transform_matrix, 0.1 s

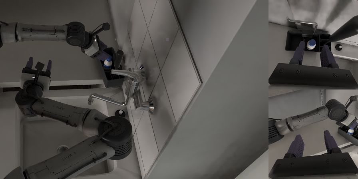R 448 104 251, 75 66 -4, 66 -75 0, 56. L 755 76 144, 63 -39 -67, -52 -85 0, 44. Base. Camera -37 -562 1239, 54 30 -78, 68 -70 20
right matrix: 0.028 0.662 0.749 0.448 0.023 -0.749 0.662 0.104 0.999 -0.001 -0.036 0.251; gripper: 0.056
left matrix: 0.573 -0.523 0.631 0.755 -0.351 -0.853 -0.387 0.076 0.741 0.001 -0.672 0.144; gripper: 0.044
base: 0.000 0.000 0.000

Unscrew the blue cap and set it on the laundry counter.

right matrix: 0.027 0.675 0.737 0.468 0.023 -0.738 0.675 0.097 0.999 -0.001 -0.036 0.202
left matrix: 0.572 -0.523 0.632 0.774 -0.351 -0.853 -0.387 0.065 0.741 0.000 -0.671 0.124
